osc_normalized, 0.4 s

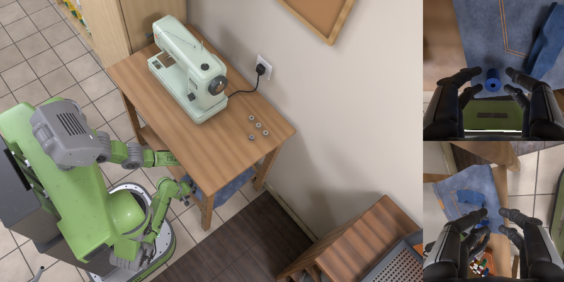R 385 -66 135, 42 -4 -91, -90 10 -42, 18, tips 18 -17 147, 18 17 146, -18 17 147, -18 -17 147. L 475 1 60, 0 0 -100, 0 -100 0, 41, tips 18 28 147, 18 -28 147, -18 -28 147, -18 28 147. Camera 84 -542 1831, 30 33 -89, 79 -62 3

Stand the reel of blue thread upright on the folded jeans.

[0.000, 0.000, 0.000, 0.000, 0.000, 0.000, 0.71, 0.000, 0.000, 0.000, 0.000, 0.000, 0.000, 0.000, 0.000, 0.000, 0.000, 0.000, 0.000, -0.008, 0.013, 0.215, 0.000, 0.000, 0.000, 0.36, 0.000, 0.000, 0.000, 0.000, 0.000, 0.000, 0.000, 0.000, 0.000, 0.000, 0.000, 0.000]
